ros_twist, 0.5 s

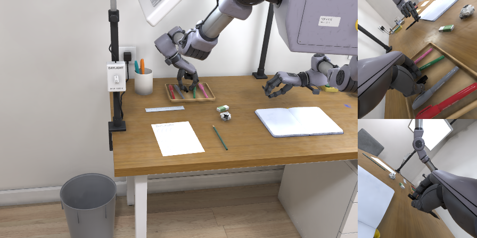R 434 12 794, -4 67 -74, -15 73 66, 5, tips 15 36 124, 21 57 125, 5 56 125, -12 43 56, -28 40 51. L 522 366 762, 1 -1 -100, -14 99 -1, 22, tips 15 -29 124, 22 -64 125, 5 -67 124, -11 -40 66, -27 -38 59. Base. Camera -1018 391 1479, 87 0 -50, 3 -100 5

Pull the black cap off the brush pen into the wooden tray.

right_twist: {linear: {x: 0.000, y: 0.000, z: 0.000}, angular: {x: 0.00, y: 0.00, z: 0.00}}
right_gripper: {position: 0.000}
right_thumb: {thumb_x: 0.000, thumb_y: 0.000, thumb_z: 0.000}
right_index: {index_x: 0.000, index_y: 0.000, index_z: 0.000}
right_middle: {middle_x: 0.000, middle_y: 0.000, middle_z: 0.000}
right_ring: {ring_x: 0.000, ring_y: 0.000, ring_z: 0.000}
right_little: {little_x: 0.000, little_y: 0.000, little_z: 0.000}
left_twist: {linear: {x: -0.003, y: -0.001, z: 0.021}, angular: {x: 0.00, y: 0.00, z: 0.00}}
left_gripper: {position: 0.023}
left_thumb: {thumb_x: 0.000, thumb_y: 0.000, thumb_z: 0.000}
left_index: {index_x: 0.000, index_y: 0.000, index_z: 0.000}
left_middle: {middle_x: 0.000, middle_y: 0.003, middle_z: 0.002}
left_ring: {ring_x: 0.000, ring_y: 0.000, ring_z: 0.000}
left_little: {little_x: 0.000, little_y: 0.000, little_z: 0.000}
cmd_vel: {linear: {x: 0.000, y: 0.000}, angular: {z: 0.000}}
